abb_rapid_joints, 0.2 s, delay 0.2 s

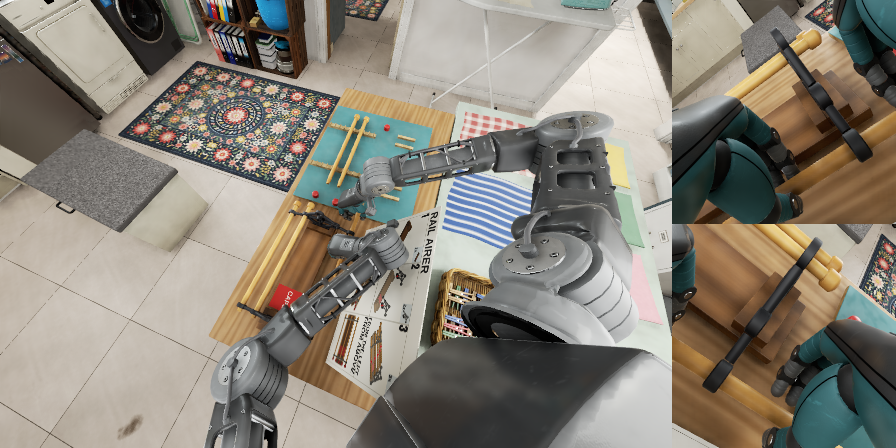R joints 28 82 -56 124 59 -55 24, 376 -339 922, -30 -13 -95, 88 35 -33, 28, tips 15 25 124, 24 68 125, 6 68 125, -10 42 61. L joints 48 -19 -94 80 16 -110 113, 325 -217 922, 0 1 -100, -94 -34 0, 9, tips 15 -33 124, 24 -58 125, 7 -57 125, -10 -41 57. Torso joints 446. Base. Camera 200 -45 1588, 28 -31 -91, -74 -67 0
T_ROB_R: MoveAbsJ [28.0,82.2,-56.5,123.6,59.4,-54.6,24.4], vmax, fine, tool0;
T_ROB_R: g_MoveTo 27.9;
T_ROB_R: Set_thumb [14.7,25.3,124.3];
T_ROB_R: Set_index [24.0,67.9,124.9];
T_ROB_R: Set_middle [6.4,68.4,125.4];
T_ROB_R: Set_ring [-10.1,41.8,60.7];
T_ROB_L: MoveAbsJ [48.0,-19.5,-94.4,79.6,15.7,-110.0,112.8], vmax, fine, tool0;
T_ROB_L: g_MoveTo 9.1;
T_ROB_L: Set_thumb [15.4,-33.4,124.2];
T_ROB_L: Set_index [23.9,-57.7,125.1];
T_ROB_L: Set_middle [6.8,-57.4,125.0];
T_ROB_L: Set_ring [-10.0,-41.3,57.1];
Set_torso [445.7];
Set_base [0.0,0.0,0.0];

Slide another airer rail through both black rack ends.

T_ROB_R: MoveAbsJ [29.9,83.5,-54.3,123.0,63.6,-54.9,21.6], vmax, fine, tool0;
T_ROB_R: g_MoveTo 28.6;
T_ROB_R: Set_thumb [15.0,25.1,124.4];
T_ROB_R: Set_index [23.4,68.3,125.0];
T_ROB_R: Set_middle [6.4,68.4,125.5];
T_ROB_R: Set_ring [-10.1,40.8,65.7];
T_ROB_L: MoveAbsJ [47.7,-17.5,-94.7,82.9,15.4,-111.1,113.4], vmax, fine, tool0;
T_ROB_L: g_MoveTo 0.0;
T_ROB_L: Set_thumb [17.5,-56.8,115.3];
T_ROB_L: Set_index [21.6,-46.1,120.3];
T_ROB_L: Set_middle [5.3,-47.0,120.3];
T_ROB_L: Set_ring [-10.0,-43.0,55.6];
Set_base [0.2,0.1,0.0];
